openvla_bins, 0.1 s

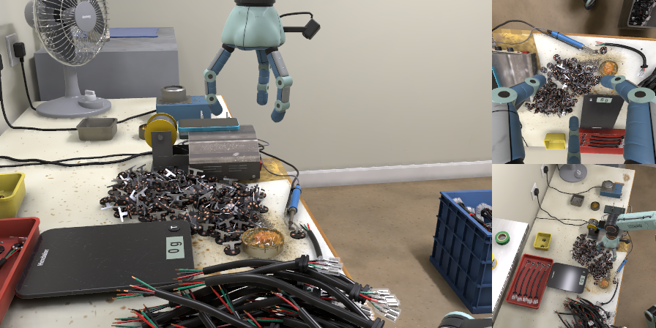R 9 -92 779, -2 93 36, -31 34 -89, 93, tips 0 -56 147, 47 27 147, -47 27 147. Camera 378, 0 -93 -36

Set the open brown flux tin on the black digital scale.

131 142 115 128 122 126 141 128 121 128 145 138 130 111 138 130
